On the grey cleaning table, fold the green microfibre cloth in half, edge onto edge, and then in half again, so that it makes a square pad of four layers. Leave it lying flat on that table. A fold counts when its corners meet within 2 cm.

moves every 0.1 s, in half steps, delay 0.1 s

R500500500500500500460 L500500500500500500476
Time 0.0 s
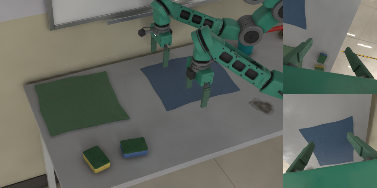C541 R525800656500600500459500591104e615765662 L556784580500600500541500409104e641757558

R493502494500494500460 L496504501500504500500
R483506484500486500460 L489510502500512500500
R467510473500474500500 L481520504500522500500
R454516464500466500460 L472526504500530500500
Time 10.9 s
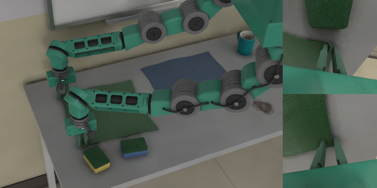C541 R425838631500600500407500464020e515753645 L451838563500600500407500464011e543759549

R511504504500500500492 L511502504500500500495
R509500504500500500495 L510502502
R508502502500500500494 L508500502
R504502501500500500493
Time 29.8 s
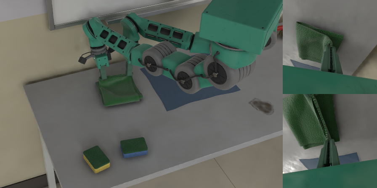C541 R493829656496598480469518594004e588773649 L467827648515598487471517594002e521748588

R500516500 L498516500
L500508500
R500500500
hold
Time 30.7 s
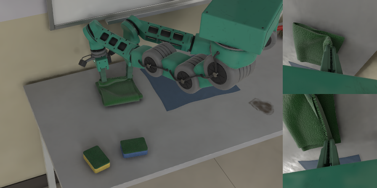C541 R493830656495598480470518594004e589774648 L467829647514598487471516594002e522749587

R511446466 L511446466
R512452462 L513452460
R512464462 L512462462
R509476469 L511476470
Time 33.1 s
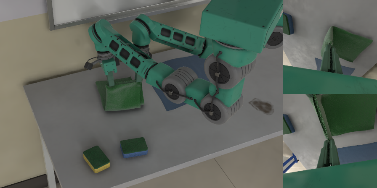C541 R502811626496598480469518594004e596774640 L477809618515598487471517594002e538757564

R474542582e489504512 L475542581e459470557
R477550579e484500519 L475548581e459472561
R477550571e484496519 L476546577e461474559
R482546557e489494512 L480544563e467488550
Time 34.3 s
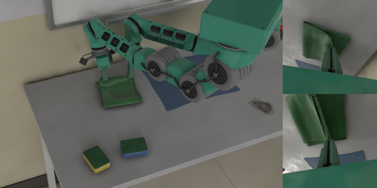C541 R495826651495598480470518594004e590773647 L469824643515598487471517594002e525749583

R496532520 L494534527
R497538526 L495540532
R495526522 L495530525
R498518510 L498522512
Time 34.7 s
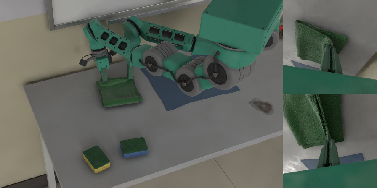C541 R494830654496598480470518594004e590774648 L468829647515598487471517594002e522746588

hold
hold
hold
hold
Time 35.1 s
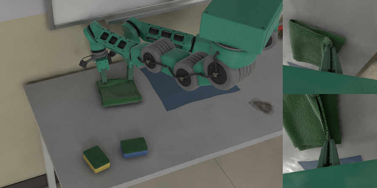C541 R494833655495598480470518594004e589774648 L468831648515598487471517594002e521745589

R500500500500500500522 L500500500500500500523
hold
hold
hold
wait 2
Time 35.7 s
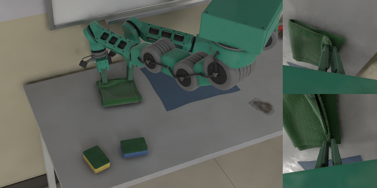C541 R494833655495598480469518594013e589774648 L468831648515598487471517594013e521745589

hold
hold
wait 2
R501488504 L499486504
R502474509 L496472507
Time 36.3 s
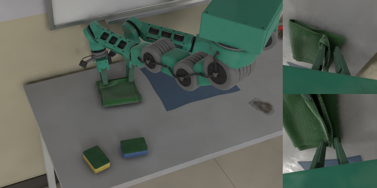C541 R494833655496598480470518594026e589774648 L468831648515598487471517594025e521745589

R501454516 L493452515
R502444519 L490446516
R501448516 L491448514
R501462513 L494462509
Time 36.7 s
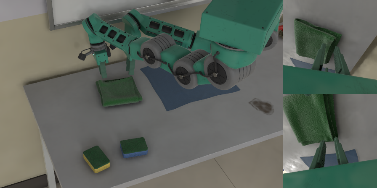C541 R494824658495598480470518594026e589772649 L466822651514598487471516594025e520741590

R503482507 L497480504
hold
Le498512502
Re500498500 Le500516498
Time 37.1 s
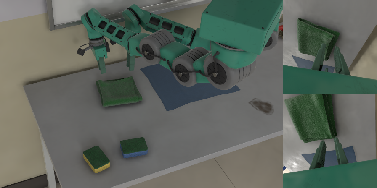C541 R495820659495598480470518594026e588771650 L466819652515598487471517594025e519738592

hold
hold
hold
R496506499509500504500 L495510497508500502500
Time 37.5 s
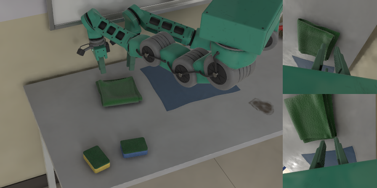C541 R495820659496598480470518594026e588771650 L466819652515598487471517594025e519740591

R496516501517502506500 L489524492517500506500
R496530497521502507500 L489542485521498507500
R499542496519502506500 L491552486519498506500
R498548500515500505500 L491552496515500505500
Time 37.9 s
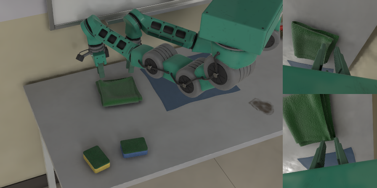C541 R494824659492599490470507595026e590773648 L464824650512599497470506595025e522748586

R495546503509500504500 L492550498509500504500
R498540502 L498544500506500501500
R500534500502500500500 L500536500
R500526500 L500526500
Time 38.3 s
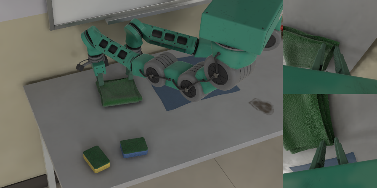C541 R493833659490599496470501595026e593776646 L463833649510599503470500595025e523755582

R500518500 L500518500
R500510500 L500512500
hold
hold
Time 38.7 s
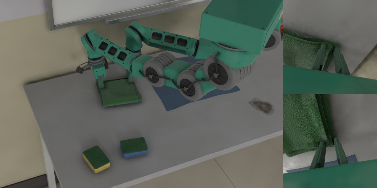C541 R493835659490599496470501595026e593776646 L463836650510599503470500595025e523755582

hold
R502490500 L502492498
R502474498 L502476498
R505450497 L507454497
R511436494 L511436494
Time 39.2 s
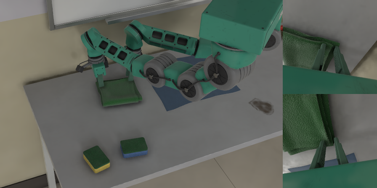C541 R494833659490599496470501595026e593776646 L463833649510599503470500595025e523756582

R521424490 L520424492
R530424486 L530422486e526512481
R539430482e513490497 L541432482e531518478
R541444482e528496492 L543444480e519514486
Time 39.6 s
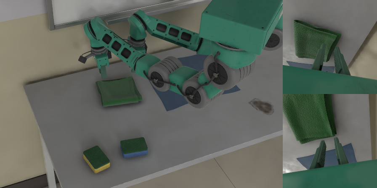C541 R498818657490599496470500595026e596774645 L467819647509599504470499595025e527757579

R538464484e519502496 L536462483e526510483
R529476488 L527474487
R516488493 L516490491
hold
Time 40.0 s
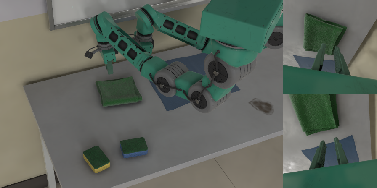C541 R505811654490599496470500595026e601774644 L474812644509599504470499595025e533760575

L500498500
hold
hold
L499510516499502504504
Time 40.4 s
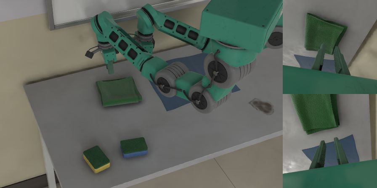C541 R505811654490599496470501595026e601774644 L474811644510599503470500595025e533760574

L500522531498506510500
L500538537496506509500
L500550529496504507500
L498560518499502506500
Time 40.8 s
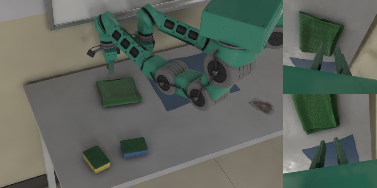C541 R505811654490599496470500595026e601774644 L474817649505600501473500596029e533760577

L499562512
L501560506499502504500
L499554504
L500546502
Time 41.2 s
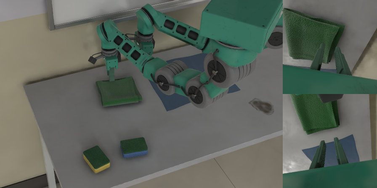C541 R505811654490599496470501595026e601774644 L474828652503600500474501597029e533762579

L500536502
L500526500
L500516500502500500494
L500510498
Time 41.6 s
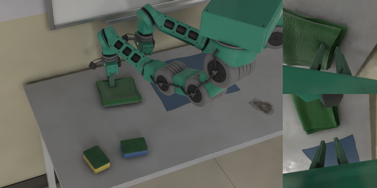C541 R505811654490599496470501595026e601774644 L474835652503600500474500597029e533763580

L502506492500500500490
L504504491500500500490
L504502491500500500490
L504502493500500500490
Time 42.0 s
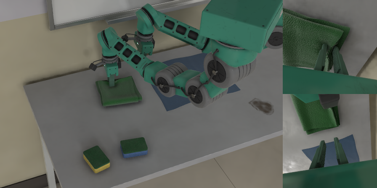C541 R505811654490599496470501595026e601774644 L474836651502600501474500597018e534764579

L502502492500500500492
L502502492500500500495
L502500490
hold
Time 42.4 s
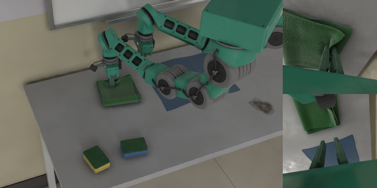C541 R505811654490599496470501595026e601774644 L475836649502600501474500597006e535765577

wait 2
L500502500
hold
L500494500
L500478500
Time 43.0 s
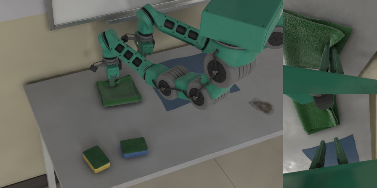C541 R505811654490599496470501595026e601774644 L475836649502600501474500597006e535766577

L500466502
L497460504
L497468505
L497480504
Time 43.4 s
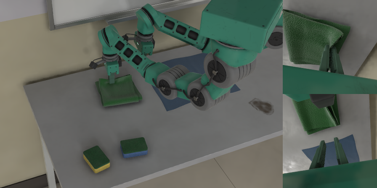C541 R505811654490599496470501595026e601774644 L475830649502600501474500597006e535765577

hold
hold
hold
hold
hold
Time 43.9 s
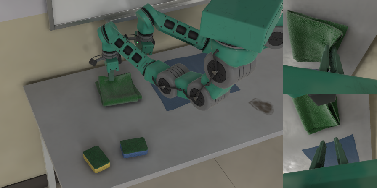C541 R505811654490599496470501595026e601774644 L474828649502600501474500597006e535764577

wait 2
L500500502500510500500
L501504504500518500500
L501512506
L501520504500506500500
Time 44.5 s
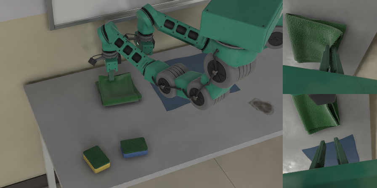C541 R505811654490599496470501595026e601774644 L474828650502600501481500598006e534764577

L501522504
L499520504500502500522
hold
hold
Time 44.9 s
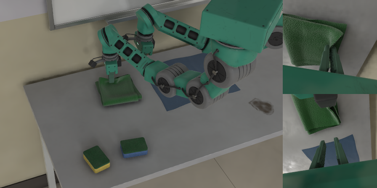C541 R505811654490599496470501595026e601774644 L474833651503600500483500599006e534764578

L500500500
hold
hold
hold
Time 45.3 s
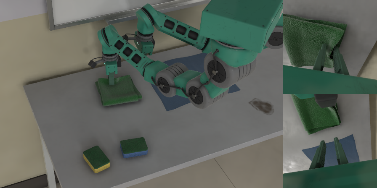C541 R505811654490599496470501595026e601774644 L474833651502600501483500599026e534764578

hold
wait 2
L497488504
L494474507
L491454512
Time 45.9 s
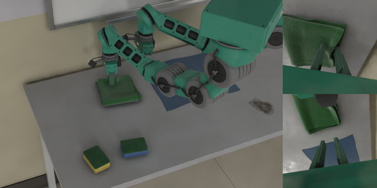C541 R505811654490599496470501595026e601774644 L474832651502600501483500599028e534764578

L489444514
L491446512
L492462509
L497482504
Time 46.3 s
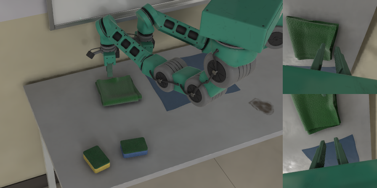C541 R505811654490599496470501595026e601774644 L472822653502600501483500599028e532760581

hold
hold
hold
L500500500
L505504505
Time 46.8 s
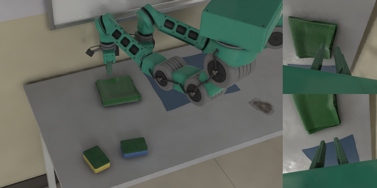C541 R505811654490599496470501595026e601774644 L472820654502600501483500599028e532758581

L514512511501500496500
L523524517501500494500
L525534519503500495500
L521542519503500496500
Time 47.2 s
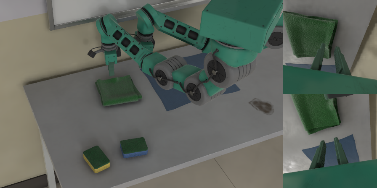C541 R505811654490599496470501595026e601774644 L475823656505600501483500599028e532758582

L514546511
L507544506500500498500
L502536502
L500528500
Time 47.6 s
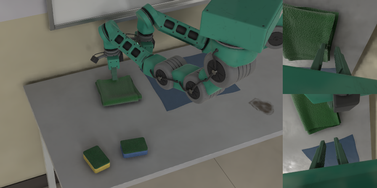C541 R505811654490599496470501595026e601774644 L478832658507600502483500599028e532759583

L500520500
L502514500
L500506500
hold
